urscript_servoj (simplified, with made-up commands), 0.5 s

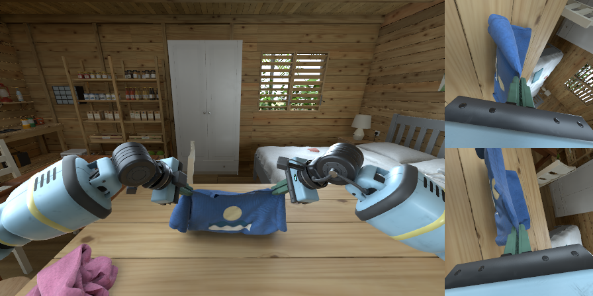R joints 104 38 -54 94 -114 72 -50, 669 -165 1040, 61 39 -69, 75 0 66, 3. L joints 113 34 -67 94 65 -68 -39, 664 105 1041, 61 -38 -70, 75 1 66, 3. Torso joints 378. Base. Head 0 18. Camera 218 0 1324, 95 0 -31, 0 -100 0
right: servoj([1.8151, 0.6663, -0.9476, 1.6472, -1.9933, 1.2614, -0.8705])
right: rq_move(249)
left: servoj([1.9648, 0.5949, -1.1743, 1.6484, 1.1407, -1.1879, -0.6808])
left: rq_move(249)
set_torso([0.378])
set_base([0.000, 0.000, 0.0000])
set_head([0.0017, 0.3142])

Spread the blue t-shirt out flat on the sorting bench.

right: servoj([1.6733, 0.7911, -0.9412, 1.8825, -1.9134, 1.2956, -0.7404])
right: rq_move(255)
left: servoj([1.8457, 0.7048, -1.1828, 1.8902, 1.1930, -1.2209, -0.5399])
left: rq_move(255)
set_torso([0.381])
set_base([0.000, 0.000, -0.0001])
